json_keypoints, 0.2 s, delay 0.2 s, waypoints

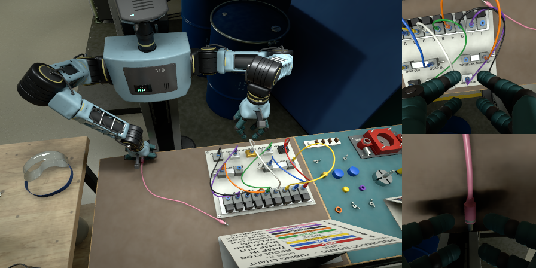R 303 -85 869, -20 1 -98, -8 -100 1, 26, tips 19 -21 109, 19 22 109, -19 17 108, -19 -17 108. L 444 298 1175, 11 -2 -99, -15 -99 0, 17, tips 19 16 131, 19 -17 131, -19 -17 131, -19 17 131. Base. Camera 853 59 1786, -56 11 -82, 16 99 3
{"right": {"points": [326.2, -86.4, 986.6, 304.4, -62.0, 868.8, 300.7, -108.2, 869.0], "thumb": [18.6, -21.0, 108.7], "index": [18.6, 21.5, 108.9], "middle": [-18.6, 17.2, 108.2], "ring": [-18.6, -17.2, 108.4]}, "left": {"points": [430.8, 300.5, 1293.9, 441.7, 279.8, 1174.8, 447.2, 316.4, 1174.7], "thumb": [18.8, 16.5, 131.2], "index": [18.6, -16.7, 131.4], "middle": [-18.6, -16.7, 130.9], "ring": [-18.6, 16.8, 131.2]}, "base": [0.0, 0.0, 0.000]}

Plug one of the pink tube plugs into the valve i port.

{"right": {"points": [341.6, -106.6, 1061.5, 317.1, -87.9, 943.7, 319.8, -129.5, 943.9], "thumb": [18.6, -19.6, 109.4], "index": [18.6, 19.2, 109.1], "middle": [-18.6, 17.9, 109.0], "ring": [-18.6, -17.8, 109.2]}, "left": {"points": [429.7, 300.2, 1294.2, 441.2, 279.8, 1175.2, 446.6, 315.5, 1175.0], "thumb": [18.8, 16.6, 131.2], "middle": [-18.6, -16.6, 130.9], "ring": [-18.6, 16.7, 131.3]}, "base": [0.1, -0.7, 0.000]}
